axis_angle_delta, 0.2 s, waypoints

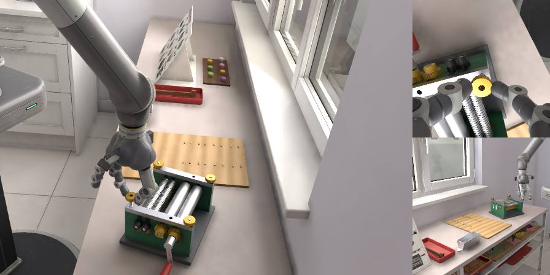R 509 59 168, 0 0 -100, -99 16 0, 22, tips 0 -24 176, 30 95 176, 0 22 178, -30 96 176. Base. Camera 961 -597 858, -32 78 -54, 89 44 10

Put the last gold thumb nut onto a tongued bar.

position: -0.1 -0.1 -0.2; gripper: 0.8; thumb: 0.0 1.0 -0.4; index: 0.0 0.0 0.0; middle: 0.0 -1.5 -0.6; ring: 0.0 0.0 0.0
base: 0.0 0.0 0.0
